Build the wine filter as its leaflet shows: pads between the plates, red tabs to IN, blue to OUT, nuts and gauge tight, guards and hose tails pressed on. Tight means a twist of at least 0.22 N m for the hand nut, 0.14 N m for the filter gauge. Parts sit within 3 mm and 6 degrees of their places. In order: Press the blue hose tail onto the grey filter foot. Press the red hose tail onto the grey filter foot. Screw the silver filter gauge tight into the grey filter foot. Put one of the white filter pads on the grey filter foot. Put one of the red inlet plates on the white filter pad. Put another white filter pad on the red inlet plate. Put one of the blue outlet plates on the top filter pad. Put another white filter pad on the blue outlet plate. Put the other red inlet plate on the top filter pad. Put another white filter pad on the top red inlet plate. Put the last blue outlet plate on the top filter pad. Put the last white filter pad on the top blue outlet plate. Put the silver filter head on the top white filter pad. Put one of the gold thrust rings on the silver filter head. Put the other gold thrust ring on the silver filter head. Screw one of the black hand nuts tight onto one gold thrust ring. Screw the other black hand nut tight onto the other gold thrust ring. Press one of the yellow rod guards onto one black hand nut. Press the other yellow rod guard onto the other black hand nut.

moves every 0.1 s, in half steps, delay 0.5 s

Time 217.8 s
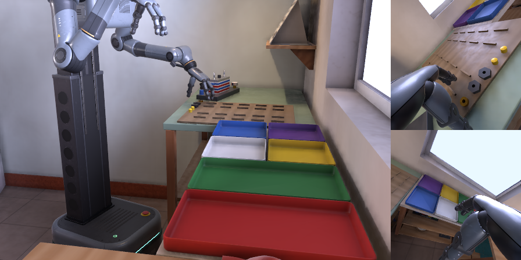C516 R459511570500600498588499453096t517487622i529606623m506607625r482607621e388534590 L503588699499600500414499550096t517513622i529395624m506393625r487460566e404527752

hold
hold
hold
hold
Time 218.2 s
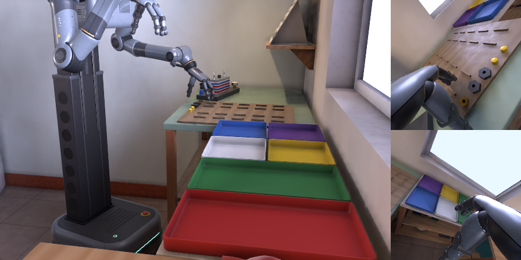C516 R459511570500600498588499453096t517487622i529606623m506607625r482607621e388534590 L503588699499600500414499550096t517513622i529395624m506393625r487460566e404527752

hold
hold
hold
hold
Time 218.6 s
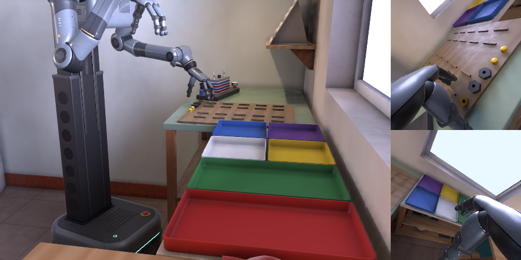C516 R459511570500600498588499453096t517487622i529606623m506607625r482607621e388534590 L503588699499600500414499550096t517513622i529395624m506393625r487460566e404527752

hold
hold
hold
hold
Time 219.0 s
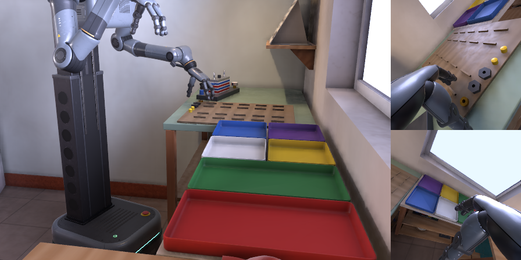C516 R459511570500600498588499453096t517487622i529606623m506607625r482607621e388534590 L503588699499600500414499550096t517513622i529395624m506393625r487460566e404527752

hold
hold
hold
hold
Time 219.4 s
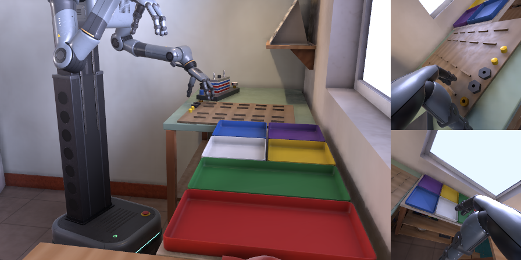C516 R459511570500600498588499453096t517487622i529606623m506607625r482607621e388534590 L503588699499600500414499550096t517513622i529395624m506393625r487460566e404527752

Lm500504500
Lm500521497
Lm500548482
Lm500554460
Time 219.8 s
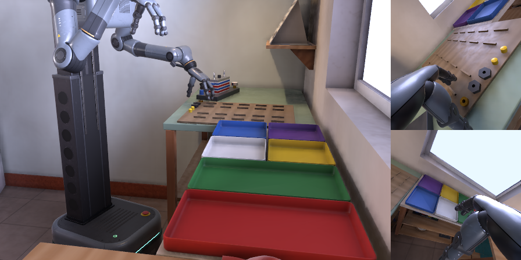C516 R459511570500600498588499453096t517487622i529606623m506607625r482607621e388534590 L503588699499600500414499550096t517513622i529395624m506393625r487460566e404527752

Lm500536457
Lm500514472
hold
Lm500501496
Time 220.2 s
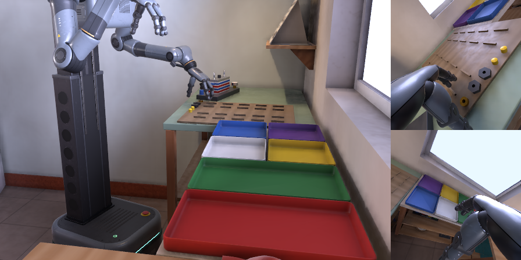C516 R459511570500600498588499453096t517487622i529606623m506607625r482607621e388534590 L503588699499600500414499550089t517513622i529395624m506420620r487460566e404527752

hold
hold
hold
hold
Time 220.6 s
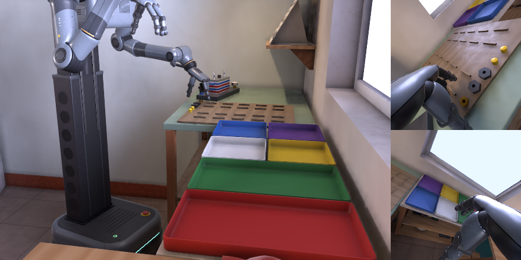C516 R459511570500600498588499453096t517487622i529606623m506607625r482607621e388534590 L503588699499600500414499550071t517513622i529395624m506456577r487460566e404527752

hold
hold
hold
L500502500t500491502i500503501
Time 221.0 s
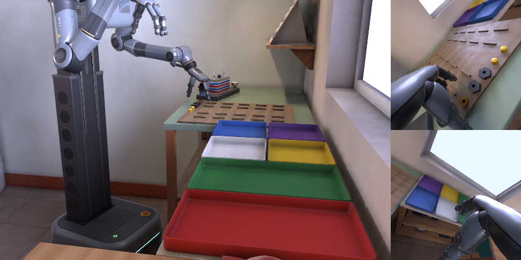C516 R459511570500600498588499453096t517487622i529606623m506607625r482607621e388534590 L503588699499600500414499550071t517513622i529395624m506456575r487460566e404527752

L500504500t500485502i499508501
L501506501500500497500t500484498i499512501
L503506500t500488494i499510500
L500506500500500500500t500489487i499506498
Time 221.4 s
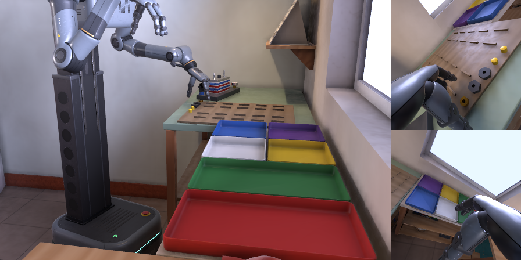C516 R459511570500600498588499453096t517487622i529606623m506607625r482607621e388534590 L503588699499600500414499550070t517512622i529395624m506456575r487460566e404527752

L501506499t501489487i500507492
L501508501t500489491i499510486
L500506500t500490496i499510486
L500506500i500510491
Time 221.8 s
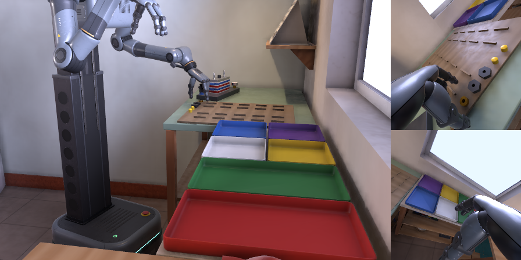C516 R459511570500600498588499453096t517487622i529606623m506607625r482607621e388534590 L503589699500600500414500550046t517495621i528409626m506456575r487460566e404528752

L501506501t500495500i499510497
L500506503t500497500i499506499
L499506501t500499500i500505500
L499510499i500502500
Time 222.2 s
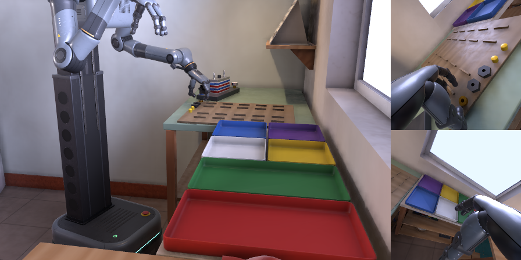C516 R459511570500600498588499453096t517487622i529606623m506607625r482607621e388534590 L503591699500600500414500550026t517481608i527421612m506456575r487460566e404528752

L500516500t500502500i500501500
L500518500t500500499i500503499m500500498r500500499
L500518500i500501500m500500499r500500501
L500516500t500499500r500500501
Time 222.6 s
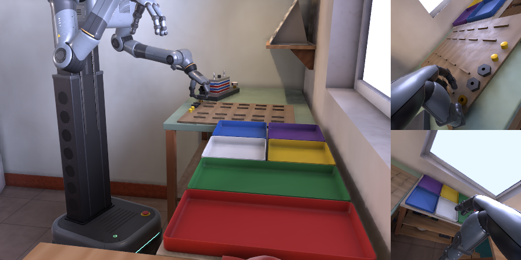C516 R459511570500600498588499453096t517487622i529606623m506607625r482607621e388534590 L503592699500600500414500550016t517476608i526430609m506456575r487460566e404528752

L501512499t500498500i500502500m500500501
L501506499t500496500i500505500
L500504500t500495500
Li500505500
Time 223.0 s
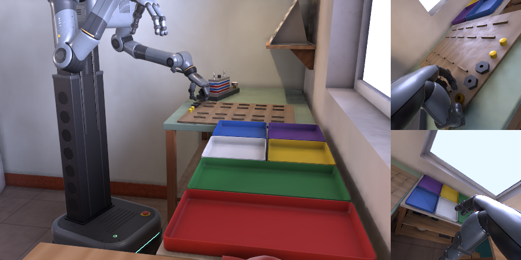C516 R459511570500600498588499453096t517487622i529606623m506607625r482607621e388534590 L503596699500600500414500550015t517476607i526433609m506456574r487460567e405529751

Lt500497500i500505500
Lt500502500i500501500
Lt501499499i500502498m500500498r500500498
Li500502498m500500497r500500497
